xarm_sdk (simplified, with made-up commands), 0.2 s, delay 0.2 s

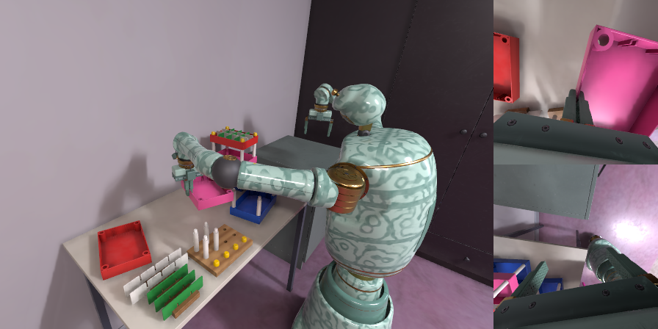R 399 -384 302, 0 0 -100, -94 -34 0, 110. L 649 309 157, 0 0 -100, -39 -92 0, 3. Base. Camera -13 863 679, 52 -75 -42, -81 -58 4
right.set_servo_cartesian([398.5, -383.9, 302.3, 179.9, 0.3, -69.9])
right.set_gripper_position(850)
left.set_servo_cartesian([648.8, 308.6, 157.1, -179.7, -0.1, -22.9])
left.set_gripper_position(21)
base.move(0.0, 0.0, 0.0)

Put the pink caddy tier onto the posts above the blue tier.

right.set_servo_cartesian([398.3, -383.8, 302.5, 179.9, 0.3, -69.9])
left.set_servo_cartesian([625.9, 241.0, 201.6, -180.0, 0.1, -40.2])
left.set_gripper_position(0)
